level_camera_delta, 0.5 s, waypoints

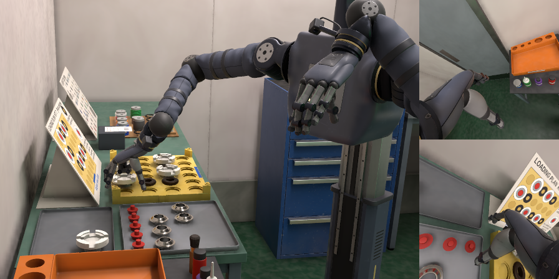R -236 611 1562, 0 100 -1, -99 0 12, 96, tips 15 -9 124, 24 102 125, 6 102 126, -10 40 66, -22 39 59. L 209 251 1001, 0 100 0, 76 0 65, 96, tips 15 12 123, 21 -106 124, 4 -106 125, -13 -107 122, -28 -104 102. Base. Camera 1524, 1 28 96, 100 -3 0

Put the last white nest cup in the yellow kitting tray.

R474505304500538500500t500500500i500500500m500500500r500500500l500500501 L500500499500500500500 B500500500
